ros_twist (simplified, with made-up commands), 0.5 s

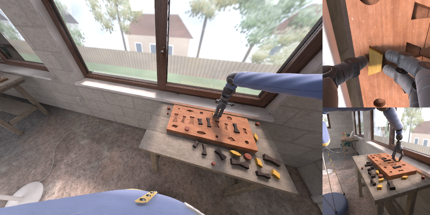R 889 -262 64, 0 0 -100, -99 12 0, 30, tips 0 -28 176, 15 26 178, -15 25 178. Base. Camera 136 18 790, 67 21 -71, 29 -96 -1

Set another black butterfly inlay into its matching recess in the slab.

twist: {linear: {x: -0.100, y: -0.066, z: 0.048}, angular: {x: 0.00, y: 0.00, z: 0.03}}
gripper: {position: 0.038}
thumb: {thumb_x: 0.000, thumb_y: -0.001, thumb_z: 0.000}
index: {index_x: 0.000, index_y: 0.000, index_z: 0.000}
middle: {middle_x: 0.000, middle_y: 0.000, middle_z: 0.000}
cmd_vel: {linear: {x: 0.000, y: 0.000}, angular: {z: 0.000}}
